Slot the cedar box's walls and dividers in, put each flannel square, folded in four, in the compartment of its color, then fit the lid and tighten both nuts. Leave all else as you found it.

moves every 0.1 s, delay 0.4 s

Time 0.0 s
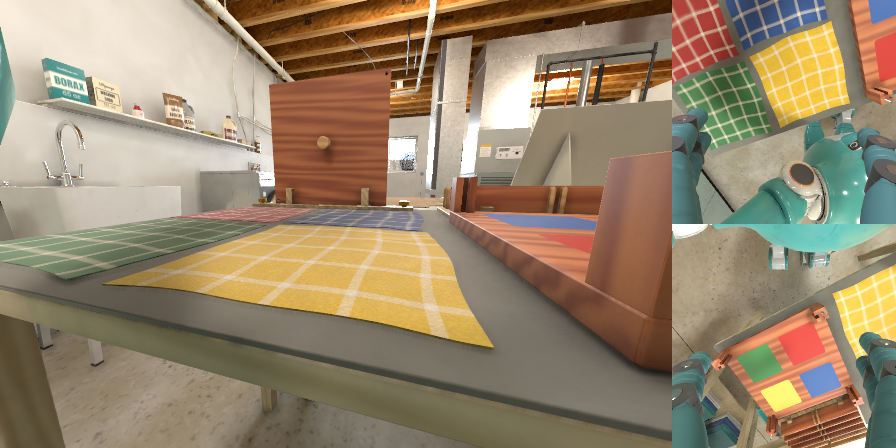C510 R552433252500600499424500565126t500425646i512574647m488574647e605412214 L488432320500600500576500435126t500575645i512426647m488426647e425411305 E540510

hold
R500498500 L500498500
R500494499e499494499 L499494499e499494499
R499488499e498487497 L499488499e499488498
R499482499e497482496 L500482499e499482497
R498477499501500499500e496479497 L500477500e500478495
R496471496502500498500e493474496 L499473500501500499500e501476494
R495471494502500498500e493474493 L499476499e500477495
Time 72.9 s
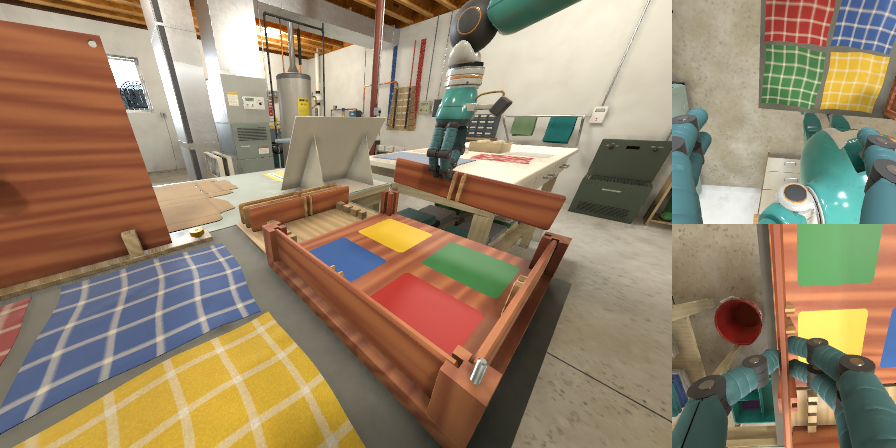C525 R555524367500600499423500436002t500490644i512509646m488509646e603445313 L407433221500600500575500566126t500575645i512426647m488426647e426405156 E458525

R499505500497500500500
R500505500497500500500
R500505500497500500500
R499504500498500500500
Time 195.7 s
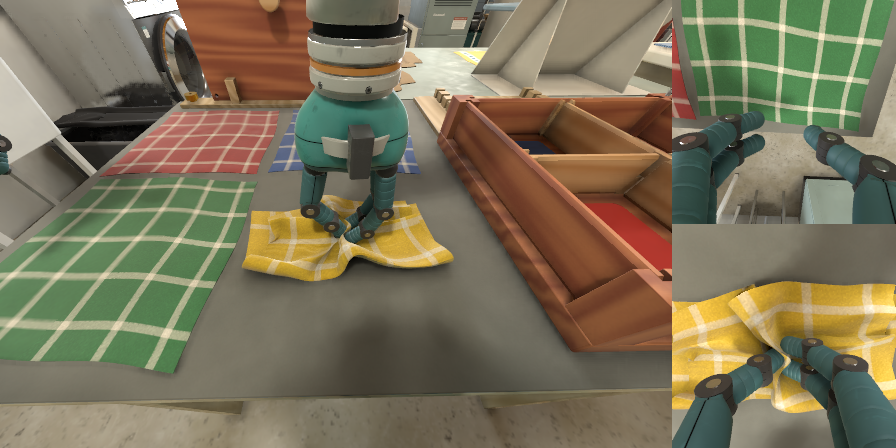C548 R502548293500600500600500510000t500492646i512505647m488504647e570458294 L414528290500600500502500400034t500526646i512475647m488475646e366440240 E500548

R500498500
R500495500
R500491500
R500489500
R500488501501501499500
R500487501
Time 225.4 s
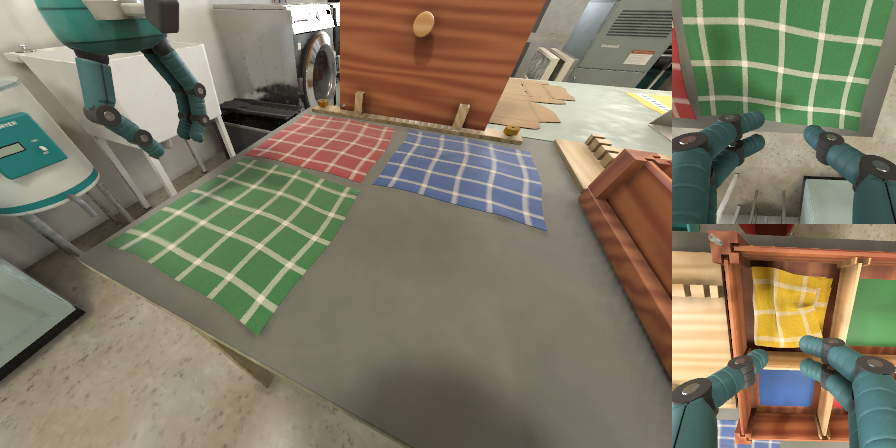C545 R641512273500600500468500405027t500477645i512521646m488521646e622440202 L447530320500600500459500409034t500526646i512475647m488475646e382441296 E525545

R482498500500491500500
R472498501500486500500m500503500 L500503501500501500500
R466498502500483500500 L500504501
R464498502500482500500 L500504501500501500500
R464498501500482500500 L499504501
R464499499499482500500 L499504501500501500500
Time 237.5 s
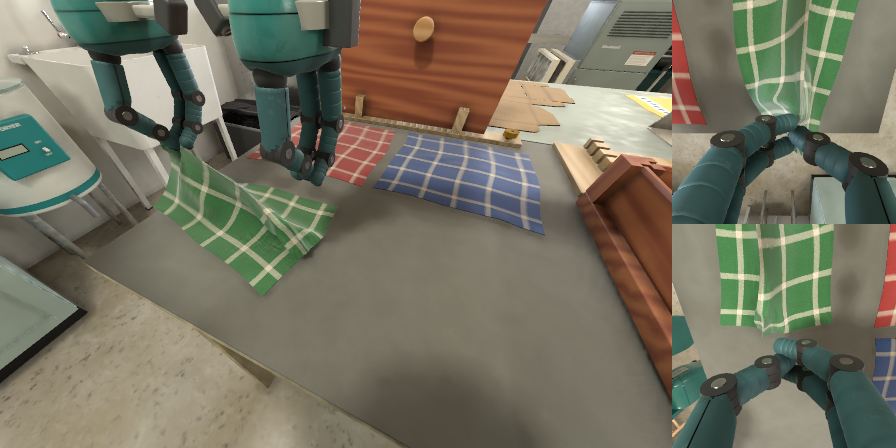C546 R490536295499600499543501590000t500501641i512499644m488499644e556459267 L447536316499600500456499410000t500513643i512503645m488503644e384446292 E525545

R500501500 E492500
E468500
E438500
E416500
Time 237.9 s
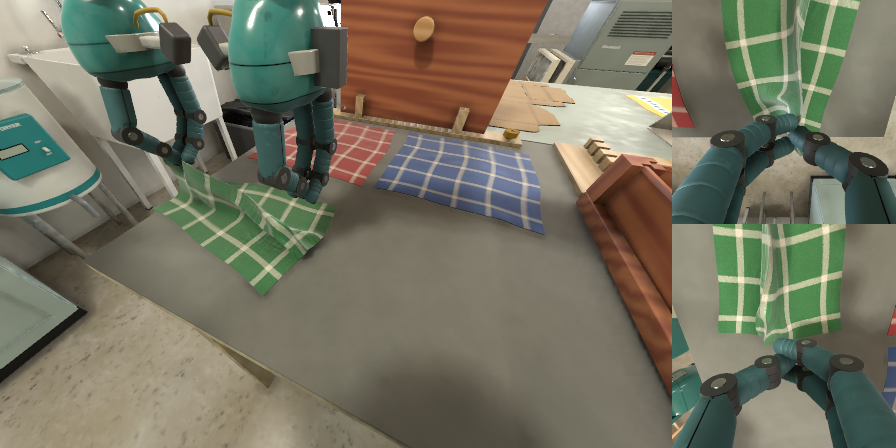C546 R490536295499600500544500590000t500501641i512499644m488499644e556458266 L447536316500600500456500410000t500513643i512503645m488503644e384446291 E525545

E415500
E436500
hold
hold
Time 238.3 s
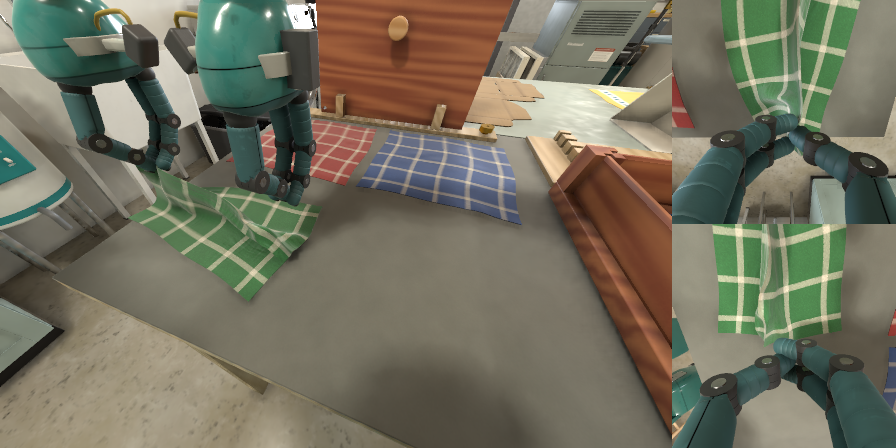C546 R485536294499600500537500593000t500501641i512499644m488499644e553459270 L441536312500600500462500407000t500513643i512503645m488503644e379446283 E516545

hold
hold
hold
hold
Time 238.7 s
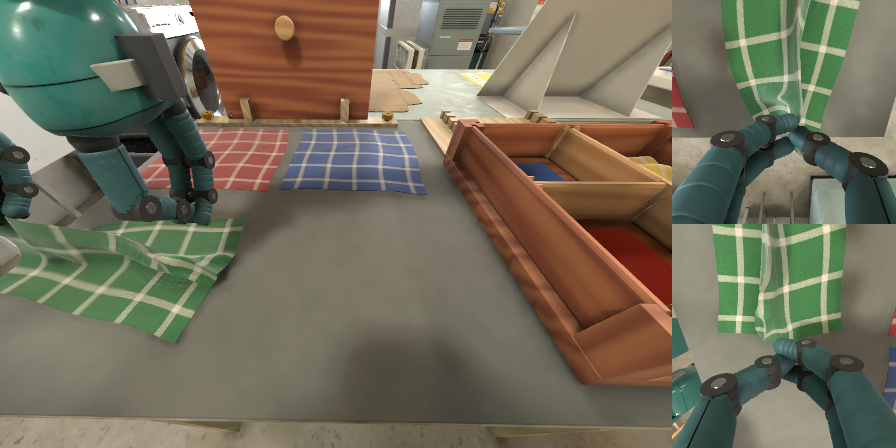C545 R464536290499600500506500600000t500501641i512499644m488499644e536458288 L416536293500600500493500400000t500513643i512503645m488503644e367446246 E501545

hold
E510500
E535500
E565500
E585500
E584500
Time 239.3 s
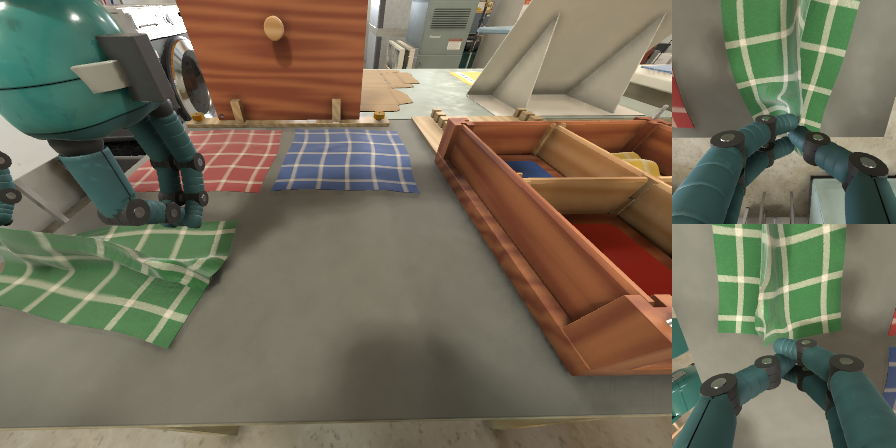C545 R462536288499600500503500600000t500501641i512499644m488499644e534458289 L414536290500600500496500400000t500513643i512503645m488503644e367446242 E501545

E561500
hold
hold
hold
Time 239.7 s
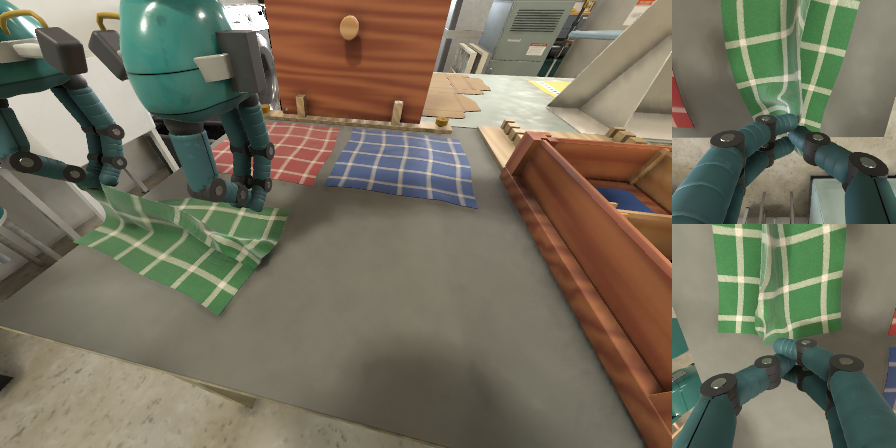C545 R476536297499600500525500597000t500501641i512499644m488499644e546458281 L430536309500600500474500403000t500513643i512503645m488503644e373445272 E518545

hold
hold
hold
R499502499500501500500
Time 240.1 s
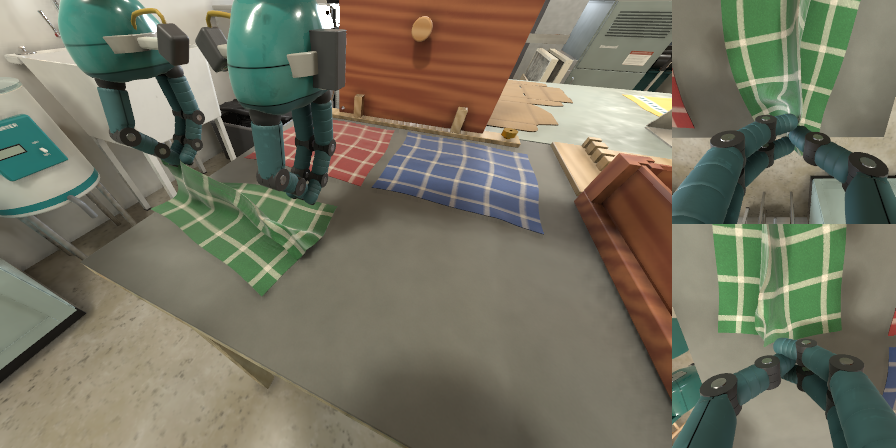C546 R489536295499600500543500590000t500501641i512499644m488499644e556459267 L446536316500600500456500410000t500513643i512503645m488503644e383446291 E525545

R498505499t500506496i500495497m500496497
R497507499500502500500t500483503i500515502m500515502
R497509500500503500500t500465505i500537503m500537503
R498510500500503500500t500459505
R499510500
R499510500t500484499i500516499m500516499
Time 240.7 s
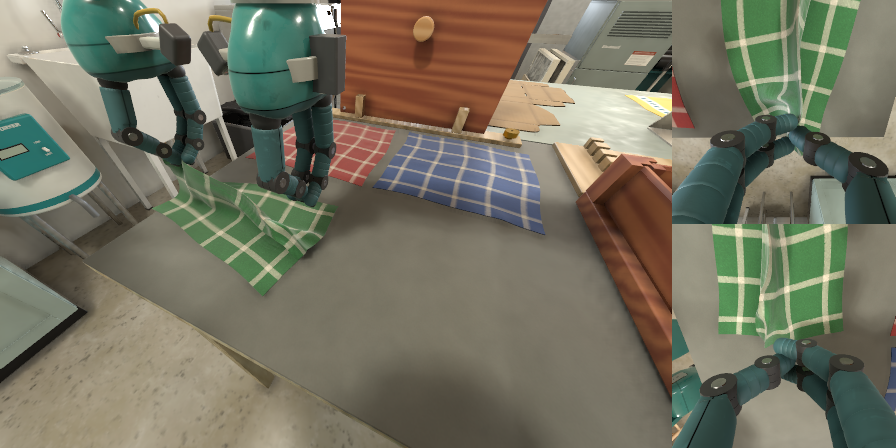C546 R489538295499600500545500590000t500501641i512500644m488501644e555460267 L447536316499600500456500410000t500513643i512503645m488503644e384446291 E525545

R498511499
R498510499t500496500i500506500
R499510500
R500510500
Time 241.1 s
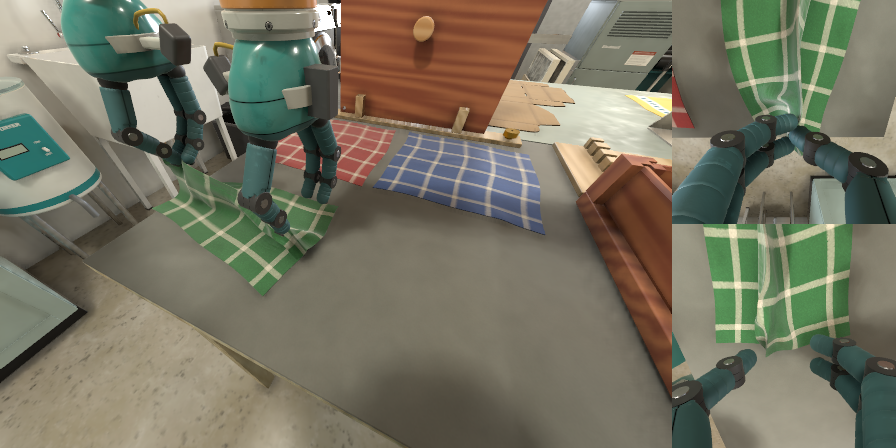C546 R488542295499600500548501588057t500461646i512535647m488535647e554462267 L447536316499600500456500410000t500513643i512503645m488503644e384446291 E525545

R500510499
R500509500
R500507501
R499506500
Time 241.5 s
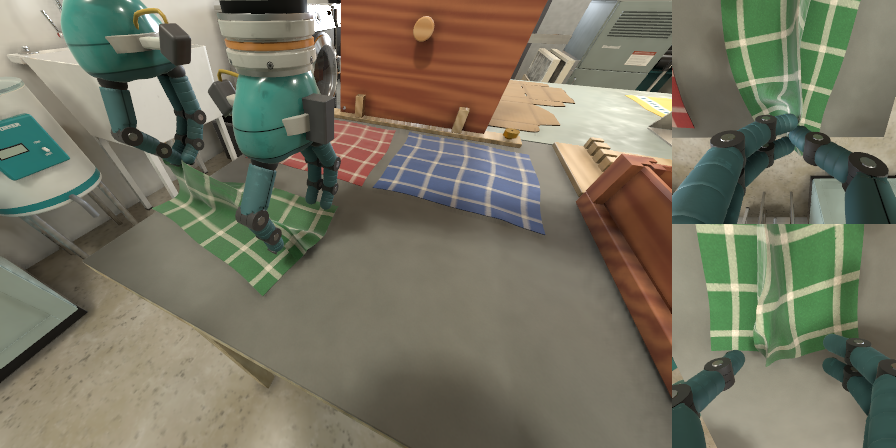C546 R488547295499600500548500588070t500456646i512543647m488543646e553465267 L447536316500600500456500410000t500513643i512503645m488503644e384446291 E525545

R499504500
R500502500
hold
hold
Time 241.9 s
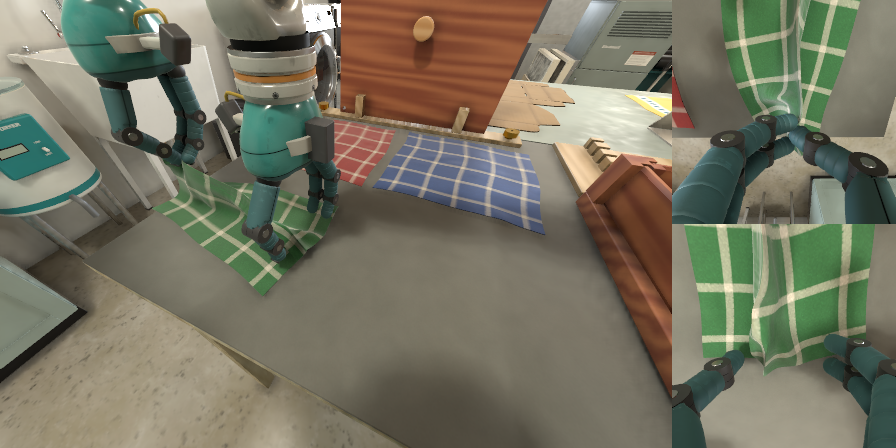C546 R488550295499600500547500588070t500456646i512543647m488543646e552467266 L447536316500600500456500410000t500513643i512503645m488503644e384446291 E525545

hold
R498500501t500505500i500495500m500495500
R496501503
R495501503t500505500i500495500m500495501
